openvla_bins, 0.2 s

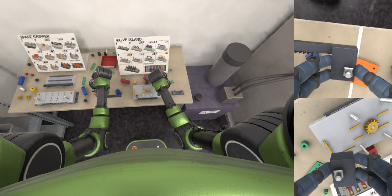R 89 -87 944, -14 5 99, -94 -31 -12, 27, tips 0 -22 145, 12 23 146, -12 22 145. L -312 -40 909, -1 39 92, -100 6 -4, 27, tips 0 23 144, 12 -22 146, -12 -22 147. Base. Head -4 67. Camera 965, 0 -39 -92

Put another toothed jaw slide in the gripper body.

128 129 131 104 130 90 25 128 128 128 128 128 128 128 128 128 128 128 128 128 128 128 26 128 128 128 128 128 128 128 128 128 128 128 128 128 128
